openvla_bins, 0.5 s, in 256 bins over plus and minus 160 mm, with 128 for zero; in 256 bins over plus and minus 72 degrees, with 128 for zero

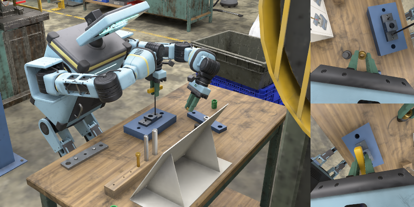R -1 -49 1780, 1 89 46, 63 35 -69, 15. L 156 19 1750, -42 88 23, -43 -41 80, 22. Base. Camera 940, -1 -89 -46

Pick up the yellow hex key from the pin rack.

128 132 130 128 127 128 0 128 128 128 128 128 128 1 128 128 128
